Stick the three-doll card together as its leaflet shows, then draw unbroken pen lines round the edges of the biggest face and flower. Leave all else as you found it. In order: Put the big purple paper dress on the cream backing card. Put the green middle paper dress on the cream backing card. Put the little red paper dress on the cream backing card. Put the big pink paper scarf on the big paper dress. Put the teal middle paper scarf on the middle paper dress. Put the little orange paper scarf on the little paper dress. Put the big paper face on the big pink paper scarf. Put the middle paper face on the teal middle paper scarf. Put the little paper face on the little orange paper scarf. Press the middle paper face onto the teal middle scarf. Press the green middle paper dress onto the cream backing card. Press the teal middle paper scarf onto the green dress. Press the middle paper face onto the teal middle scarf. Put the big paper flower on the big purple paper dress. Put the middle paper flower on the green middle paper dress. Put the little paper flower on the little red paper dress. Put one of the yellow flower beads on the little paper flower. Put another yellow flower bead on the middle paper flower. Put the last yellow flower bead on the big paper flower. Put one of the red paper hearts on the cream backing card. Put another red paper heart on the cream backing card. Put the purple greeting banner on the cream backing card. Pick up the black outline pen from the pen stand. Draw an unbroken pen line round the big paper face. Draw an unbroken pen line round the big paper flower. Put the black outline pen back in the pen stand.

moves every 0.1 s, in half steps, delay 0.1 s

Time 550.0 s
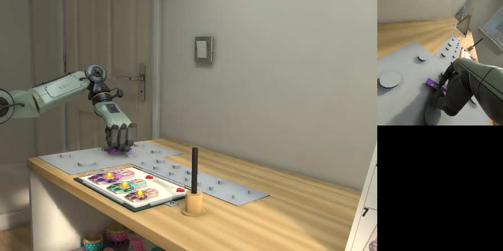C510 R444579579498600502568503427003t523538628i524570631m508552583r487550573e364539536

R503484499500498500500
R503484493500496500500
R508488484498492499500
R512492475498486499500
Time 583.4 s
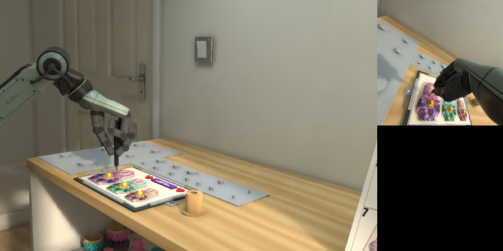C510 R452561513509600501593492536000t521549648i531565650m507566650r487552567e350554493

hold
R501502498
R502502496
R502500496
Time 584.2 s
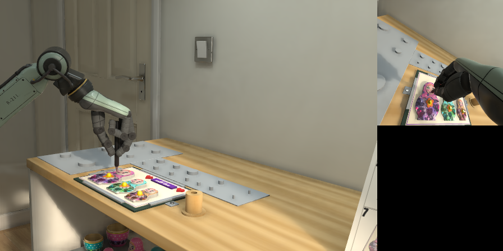C510 R453562512509600501593492536000t521549648i531565650m507566650r487552567e350554493

R503502499
hold
R501502498t500514495
Rt500516494i498492497m500492496
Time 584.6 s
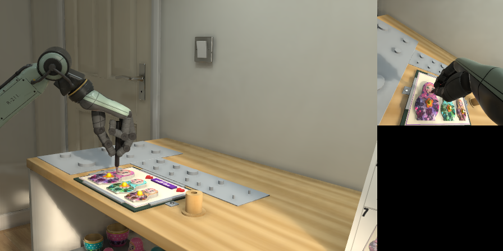C510 R453562511509600501593492536000t521550648i531565650m507566650r487552567e350554493

Rt501517493m500491495
hold
hold
R501500498
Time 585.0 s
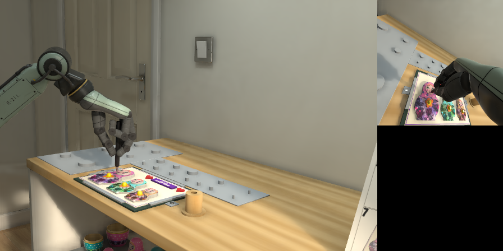C510 R453562511509600501593492536000t521550648i531565650m508566650r487552567e350554493

R504500497
Rt500514494i498493497m500492496
R501500498t499511496i498494498m500494497
R502500496
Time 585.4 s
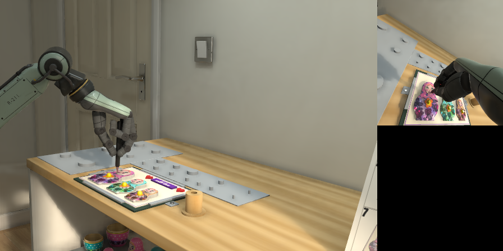C510 R454562511508600501593492536000t521550648i531565650m508566650r487552567e351554493

R504500497
hold
R503500499
R503500499
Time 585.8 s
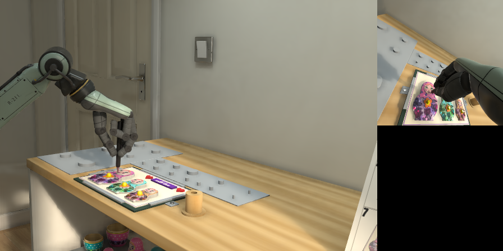C510 R454562510508600500593492536000t521550648i531565650m508566650r487552567e351554493

R503500499
R502500496
R502500496
R503500499
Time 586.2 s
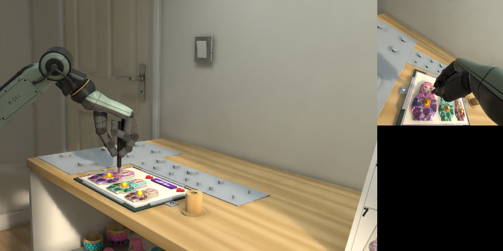C510 R455562510509600500593492536000t521550648i531565650m508566650r487552567e352554493

R503500499
R503500499
R503500499
R503500499
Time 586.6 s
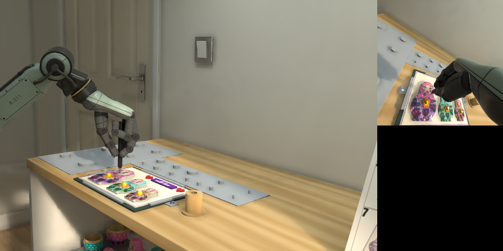C510 R456562510509600500593492536000t521550648i531565650m508566650r487552567e352554493

R503500499
R502500501
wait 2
R500498500
R500496500
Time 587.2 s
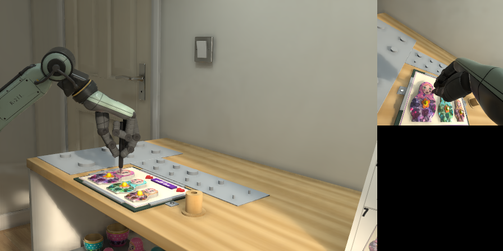C510 R456562510509600500593492536000t521550648i531565650m508566650r487552567e353554493

hold
R500498500
R500498500
R499498502
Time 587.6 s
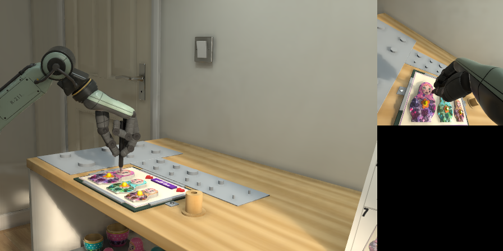C510 R456561510509600500593492536000t521550648i531565650m508566650r487552567e353553493

R496500505
R493500505
R492500507
R492500507
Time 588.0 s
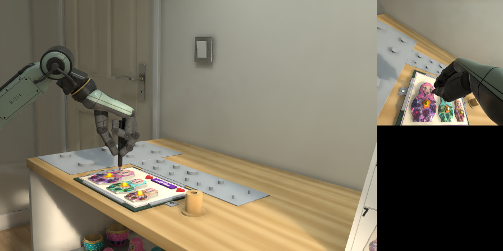C510 R455561511509600500593492536000t521550648i531565650m508566650r487552567e352554493

R492500507
R491500505
R494502504
hold
